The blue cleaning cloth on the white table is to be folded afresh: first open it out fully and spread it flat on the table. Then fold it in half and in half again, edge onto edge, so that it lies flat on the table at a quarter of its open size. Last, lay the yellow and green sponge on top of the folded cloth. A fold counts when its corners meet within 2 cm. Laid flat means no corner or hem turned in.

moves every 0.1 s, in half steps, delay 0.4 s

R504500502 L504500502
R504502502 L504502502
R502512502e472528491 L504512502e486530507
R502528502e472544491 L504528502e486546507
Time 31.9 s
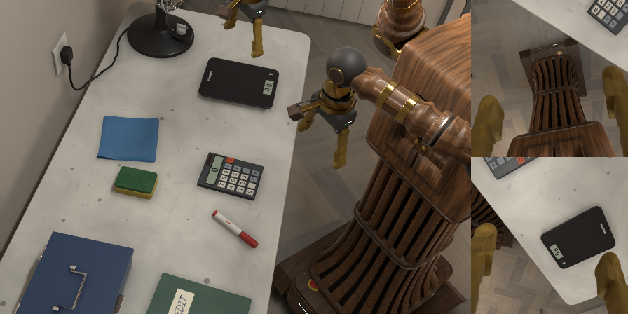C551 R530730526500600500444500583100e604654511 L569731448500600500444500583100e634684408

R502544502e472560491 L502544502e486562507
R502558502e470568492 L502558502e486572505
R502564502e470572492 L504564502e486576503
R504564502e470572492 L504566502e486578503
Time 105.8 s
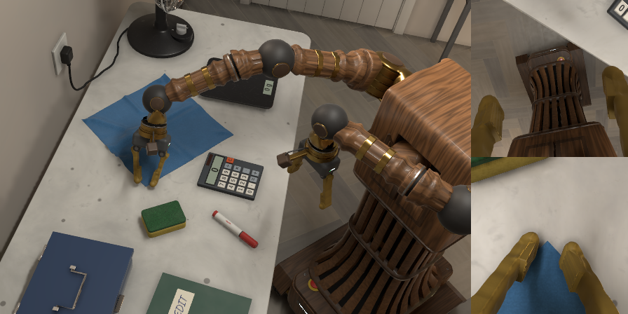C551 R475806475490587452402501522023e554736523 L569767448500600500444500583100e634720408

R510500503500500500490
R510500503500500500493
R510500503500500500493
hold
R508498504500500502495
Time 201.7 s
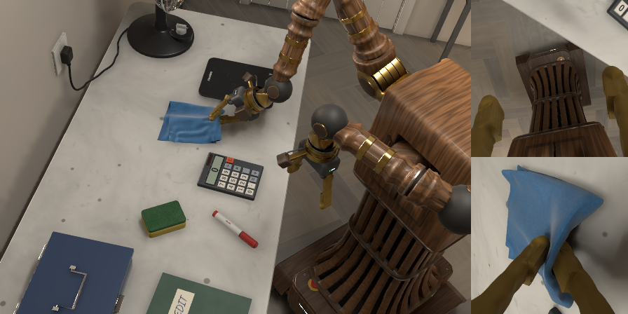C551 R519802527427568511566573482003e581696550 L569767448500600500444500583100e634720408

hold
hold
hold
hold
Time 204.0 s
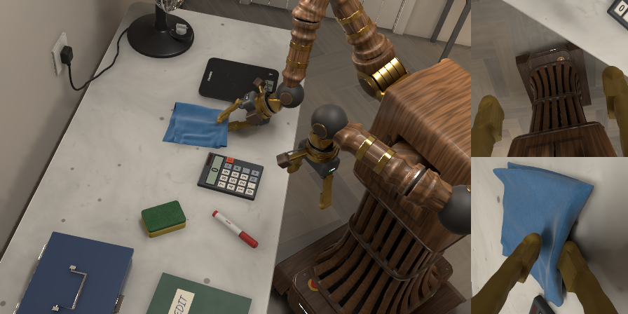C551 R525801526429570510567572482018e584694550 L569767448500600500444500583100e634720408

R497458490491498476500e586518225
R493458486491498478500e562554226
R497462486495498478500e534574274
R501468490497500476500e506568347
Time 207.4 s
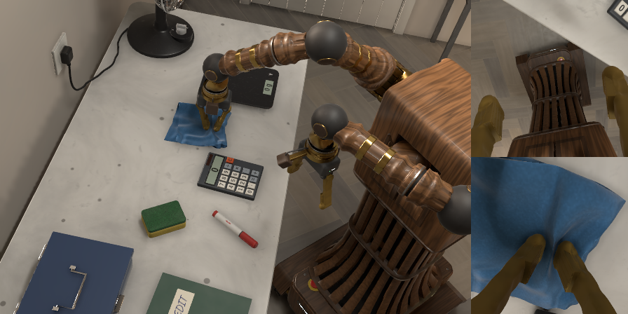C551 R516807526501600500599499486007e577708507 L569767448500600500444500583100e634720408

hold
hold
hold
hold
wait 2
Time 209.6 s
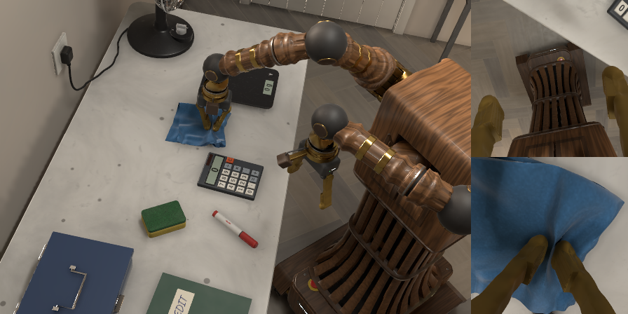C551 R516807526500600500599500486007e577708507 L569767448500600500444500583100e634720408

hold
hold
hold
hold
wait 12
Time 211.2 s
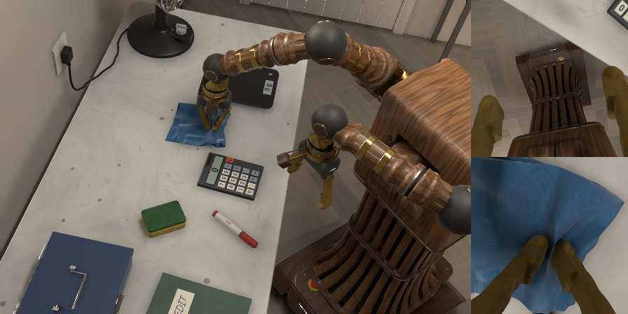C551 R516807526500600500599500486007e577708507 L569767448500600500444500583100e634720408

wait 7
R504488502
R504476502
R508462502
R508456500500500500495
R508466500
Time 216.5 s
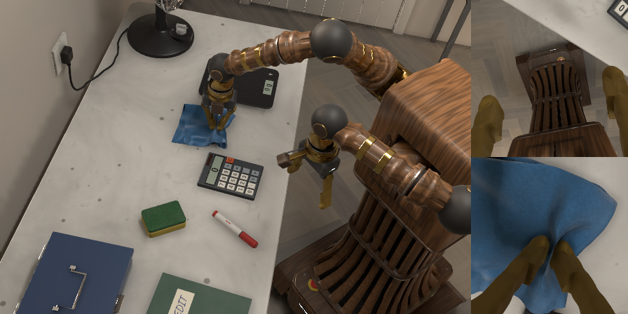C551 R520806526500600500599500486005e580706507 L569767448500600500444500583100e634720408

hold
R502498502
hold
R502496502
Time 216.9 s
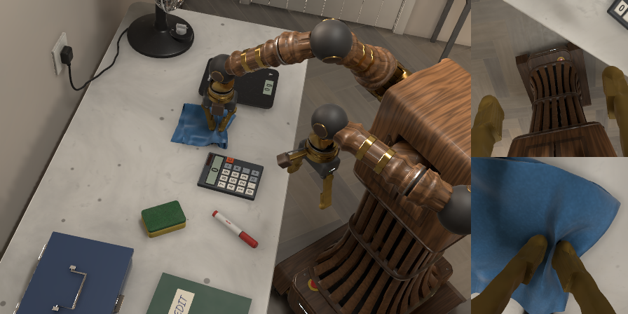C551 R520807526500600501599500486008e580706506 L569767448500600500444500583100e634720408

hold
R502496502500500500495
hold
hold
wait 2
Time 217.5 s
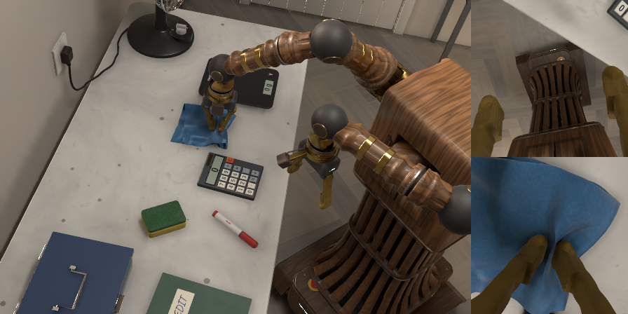C551 R520807526500600501599500486005e580706506 L569767448500600500444500583100e634720408

hold
hold
hold
R502500502500500500510
R502500502500500500507
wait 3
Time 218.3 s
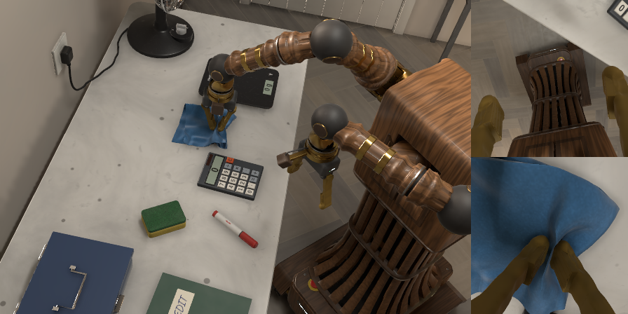C551 R520806526500600501599500486004e580706506 L569767448500600500444500583100e634720408

hold
hold
hold
hold
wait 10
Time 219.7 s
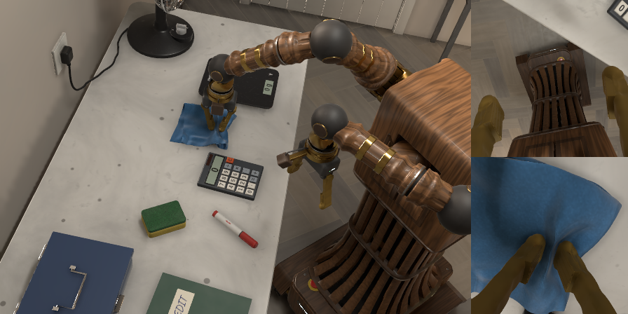C551 R520807526501600501599500486012e580706506 L569767448500600500444500583100e634720408

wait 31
R502496502
R502492502
R502492502498500502494
R502492502498500502494
R504496502500500500494
R504498502500500500500
hold
hold
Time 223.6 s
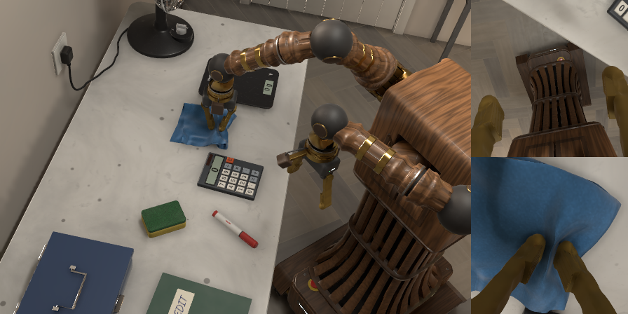C551 R520806526500600500599500486006e580705507 L569767448500600500444500583100e634720408

R502498502500500500490
hold
hold
hold
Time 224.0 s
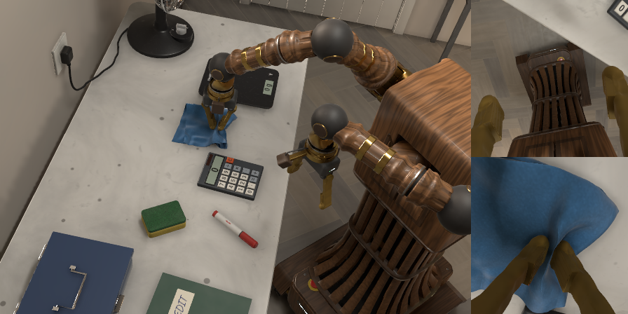C551 R520806526500600500599500486005e580705507 L569767448500600500444500583100e634720408

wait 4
R502500500500500500510
hold
hold
R502498502
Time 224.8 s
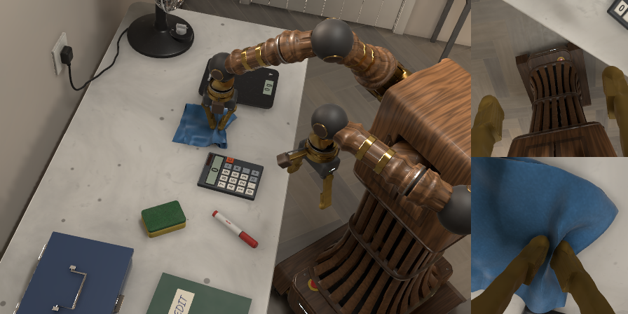C551 R520806526500600500599500486004e580705507 L569767448500600500444500583100e634720408

R502500502
R502502502
R502506502
R502508502
R504506502500500500511
R506504502
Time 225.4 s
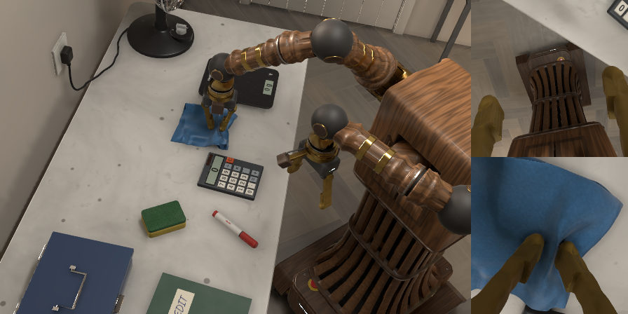C551 R520806526500600500599500486014e580705507 L569767448500600500444500583100e634720408

R508502502500500500521
R508502502
R510504499500500500516
R510504499
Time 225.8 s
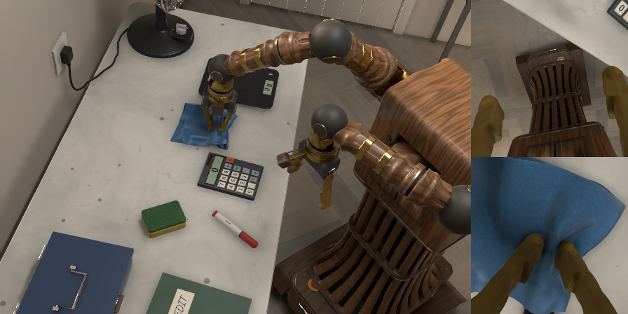C551 R520807526500600500599500486021e580706507 L569767448500600500444500583100e634720408

hold
hold
R506504502
hold
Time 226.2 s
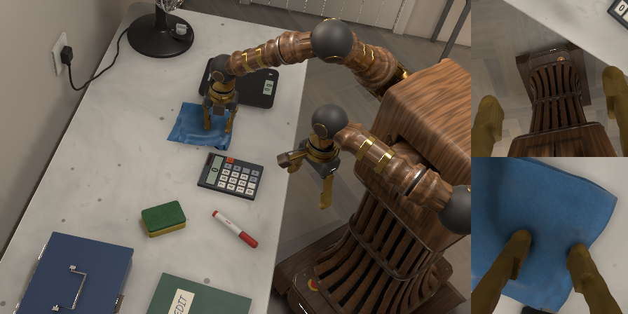C551 R521807526500600501599500486050e580705506 L570767448500600500444500583100e634720408

hold
hold
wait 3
R504490502
R504476496498500498490
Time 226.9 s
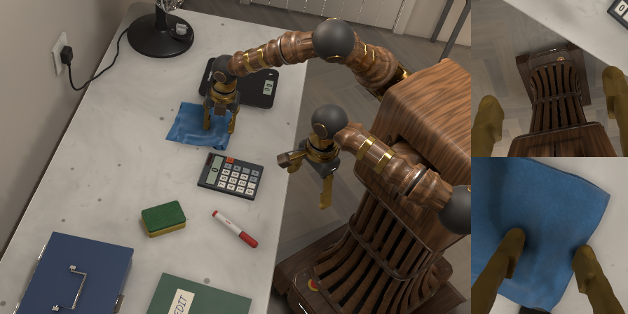C551 R521807526499600501599501486051e581705506 L570767448500600500444500583100e634720408

R503458472498500500490
R501448448500500500490
R501456450500500500489
hold
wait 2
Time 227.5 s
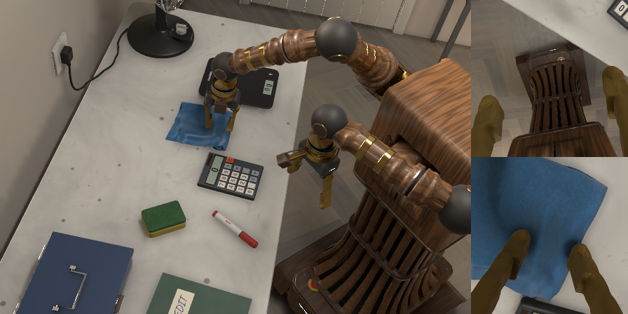C551 R521802522500600500599500486037e584703504 L569767448500600500444500583100e634720408

R502498500
hold
hold
R494514498500500500497
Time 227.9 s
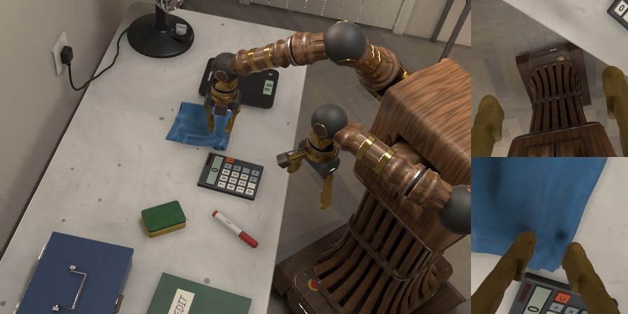C551 R521799518500600500599500486029e586703502 L569767448500600500444500583100e634720408

R486528495500500500493
R480540491
R480540491
R488532493
R494522496
hold
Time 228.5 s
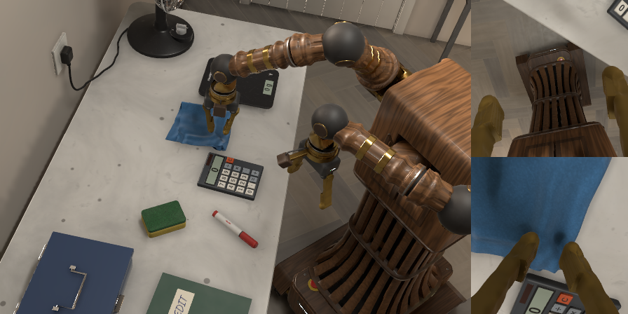C551 R520801518500600500599500486022e583705502 L569767448500600500444500583100e634720408

hold
R502502502
hold
hold
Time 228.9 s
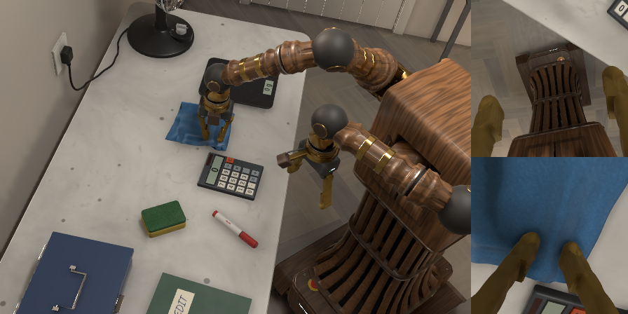C551 R517807516501600500599500486022e580708502 L569767448500600500444500583100e634720408

R502502502500500500490
R502502502500500500490
R502502502500500500490
R502502502500500500493
R504502502500500500494
hold
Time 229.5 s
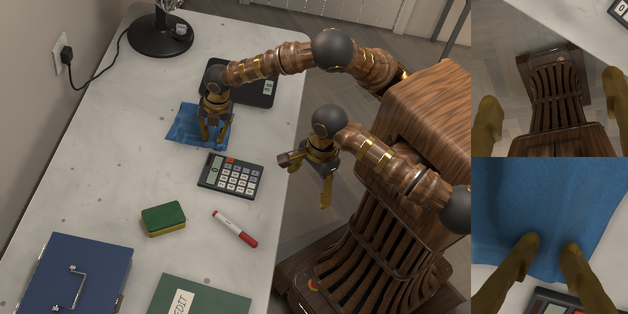C551 R517807516500600500599500486018e580708502 L569767448500600500444500583100e634720408

hold
hold
R502500502500500500490
hold
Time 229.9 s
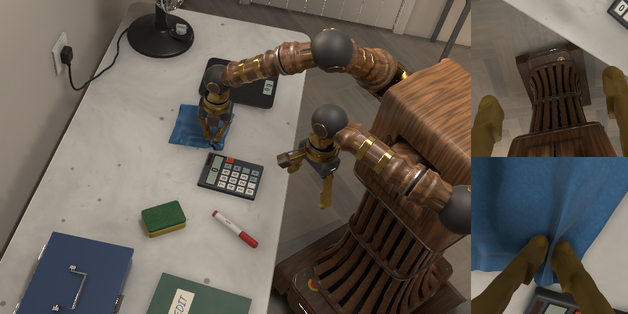C551 R517807516500600500599500486006e580708502 L569767448500600500444500583100e634720408

hold
hold
hold
hold
hold
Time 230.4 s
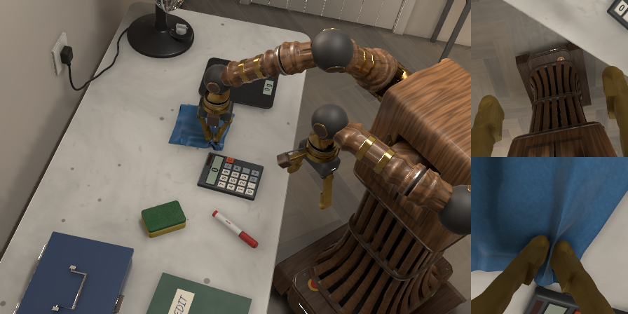C551 R517807516500600500599500486004e580708502 L570767448500600500444500583100e634720408

hold
R502494502
R504486502
R502474502
R502466502
R502470502
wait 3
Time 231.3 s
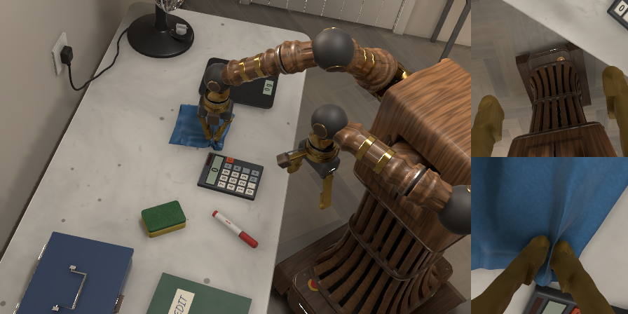C551 R517804516500600500599500486004e582707502 L569767448500600500444500583100e634720408

hold
R500476502
R498460502e493514490
R498458502
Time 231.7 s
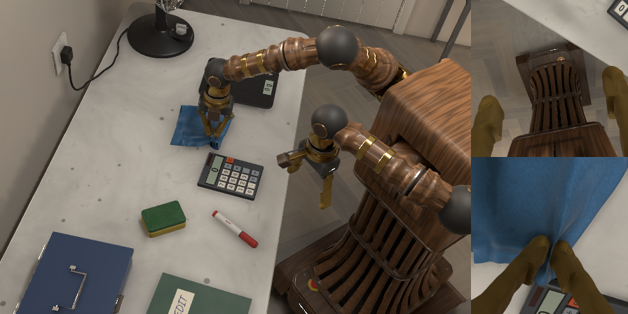C551 R517802516500600500599500486004e582706502 L569767448500600500444500583100e634720408

hold
hold
hold
hold
hold
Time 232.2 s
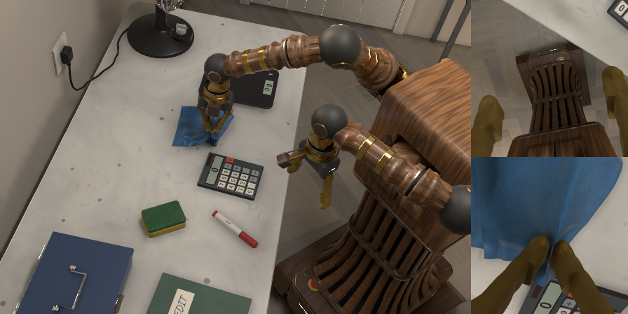C551 R517797516500600500599500486004e584705502 L569767448500600500444500583100e634720408

hold
R502500500
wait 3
R500514502
R500530504
R498544504
R498544506
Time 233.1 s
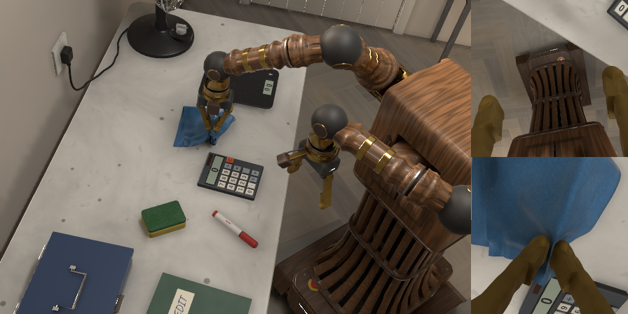C551 R516797516500600500599500486004e584705502 L569767448500600500444500583100e634720408

R498538506
R500532504
R502522504
R504514502500500500510
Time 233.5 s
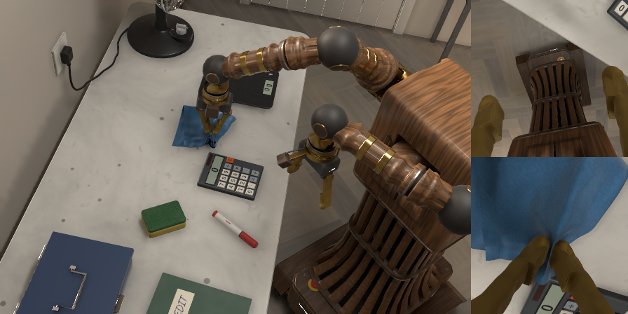C551 R516801516501600500599500486004e581707502 L569767448500600500444500583100e634720408

R508508504
R514504503500500500516
R518502503
R522502503500500500507
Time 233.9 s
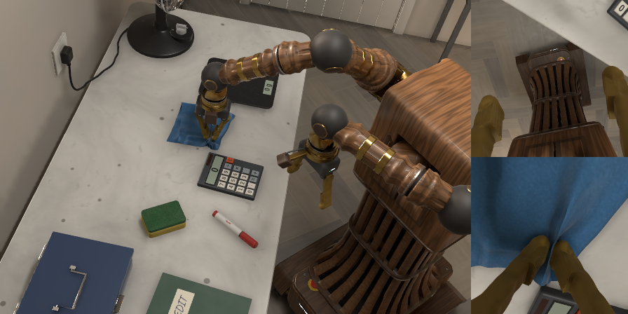C551 R516806517500600500599500486004e579709502 L569767448500600500444500583100e634720408

R520502503500500500500
R518504503
R512504503
hold
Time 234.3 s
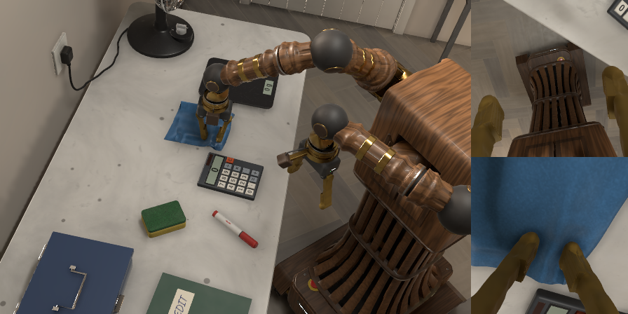C551 R517807517500600500599500486026e581708502 L570767448500600500444500583100e634720408

hold
hold
hold
hold
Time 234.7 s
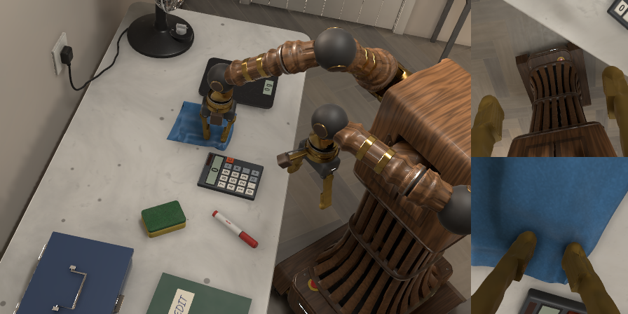C551 R519807517500600500599500486029e582707502 L570767448500600500444500583100e634720408

hold
R504486502
R500468502500500500497
R478452499
R452444496500500500493
R424446494
R410452493
R430466496
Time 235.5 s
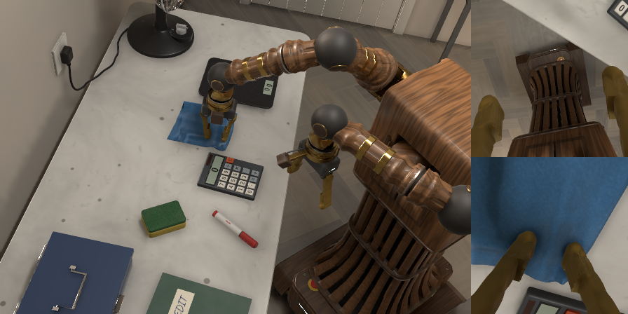C551 R519804517500600500599500486026e583706502 L569767448500600500444500583100e634720408

hold
hold
hold
hold
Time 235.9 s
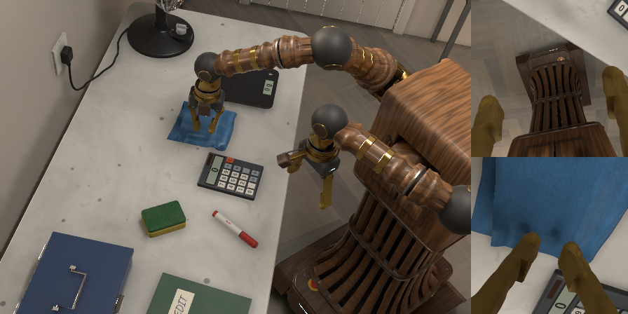C551 R507796516501600500599500486021e577710505 L569767448500600500444500583100e634720408

hold
R484518495500500500514
R467536488500500500518
R463552486
R471552489
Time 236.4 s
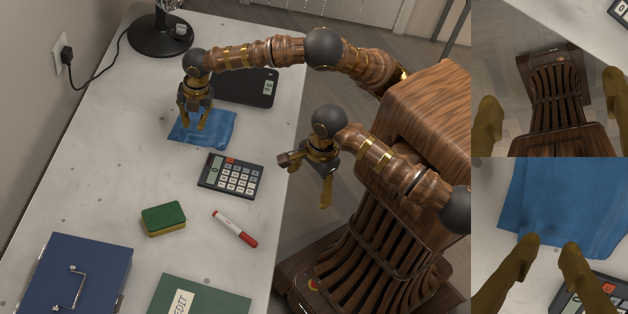C551 R504795516500600500599500486021e576710505 L569767448500600500444500583100e634720408

R486542495
R494532498
R500522500
R502512502
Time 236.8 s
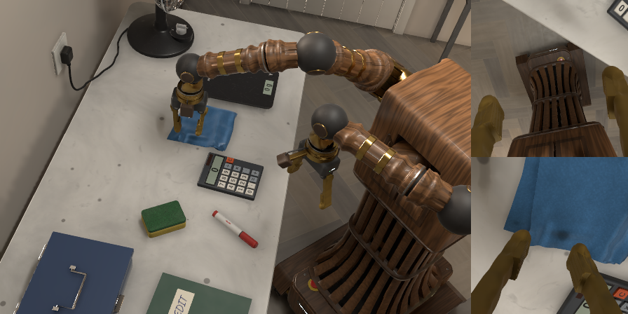C551 R499801514501600501599499486039e570717506 L569767448500600500444500583100e634720408

R504506502
hold
hold
hold
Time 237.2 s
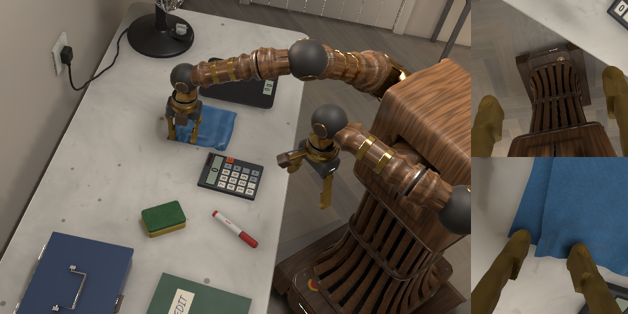C551 R497806514501600501599499486039e568719506 L569767448500600500444500583100e634720408

R504498502500500502490
R504498502500500502490
R504498502500500500490
R502498502500500500490
R502500502500500500490
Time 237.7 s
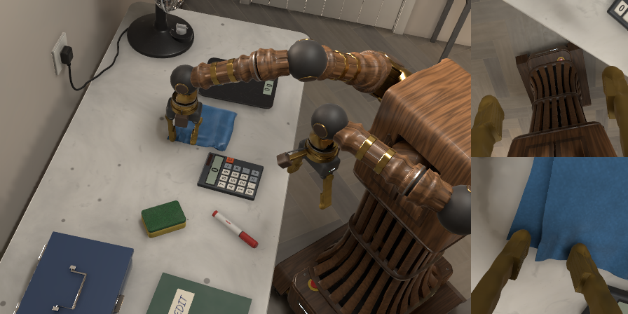C551 R497807514501600501599500486039e568719506 L569767448500600500444500583100e634720408

R502498502500500500490
R504498502498500500491
R504498502498500500495
hold
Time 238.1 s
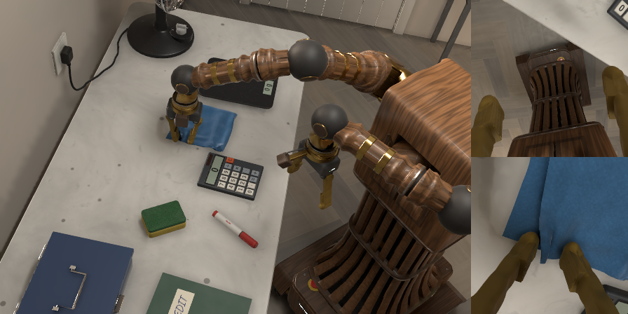C551 R497807514500600501599500486018e568719505 L569767448500600500444500583100e634720408

hold
hold
hold
hold
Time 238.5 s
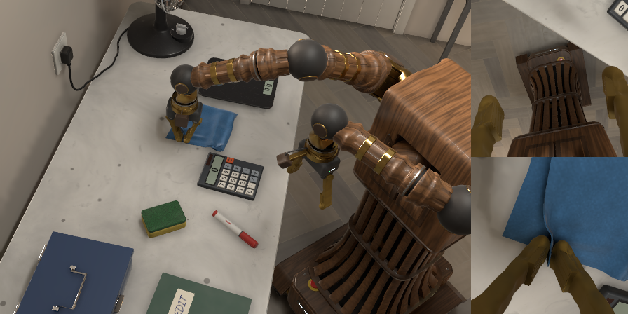C551 R497807514500600500599500486002e568719506 L569767448500600500444500583100e634720408

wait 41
R502490500
R500484502
R494478502
R490480507
R484486509
R481494511
R481498511
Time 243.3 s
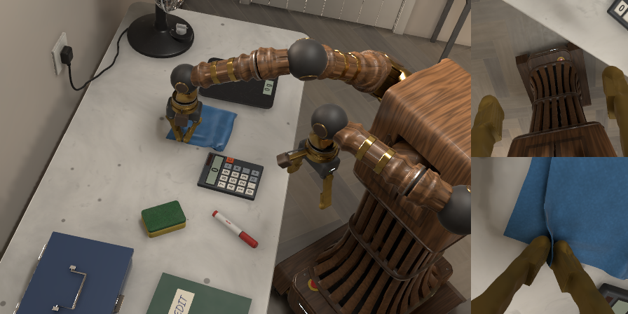C551 R497805514500600500599500486002e569719506 L569767448500600500444500583100e634720408

R482500509
R488500505
hold
hold
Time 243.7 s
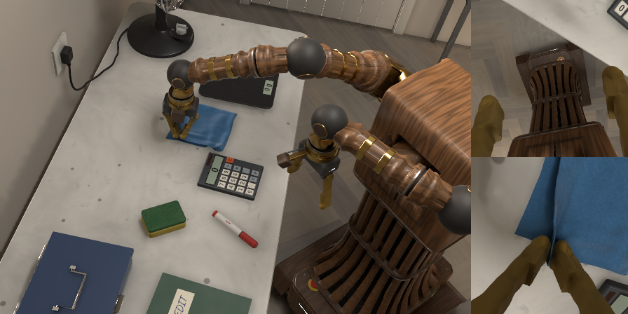C551 R494803515501600500599499486002e566720508 L569767448500600500444500583100e634720408

hold
R504498502
hold
hold
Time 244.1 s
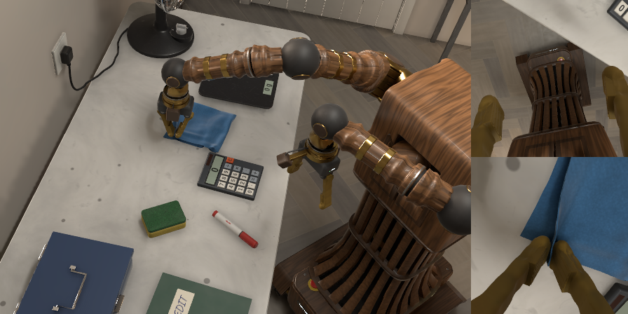C551 R491804515501600500599499486002e565722509 L569767448500600500444500583100e634720408

R504504502
R506510502
R506514502
R506514500500500500513
hold
R502504502
R492500504
